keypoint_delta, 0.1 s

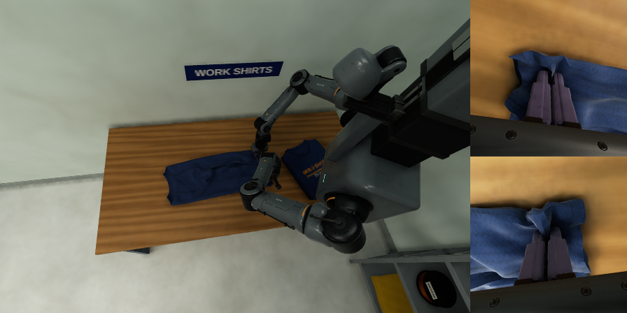R 238 1247 636, 0 100 -1, 97 1 25, 7. L 285 1249 459, 0 100 0, -97 0 -25, 5. Base. Camera 1271, 7 89 44, 100 -8 0

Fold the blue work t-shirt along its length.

R495488499504501501495501499 L495489499504499502494500500 B500500500
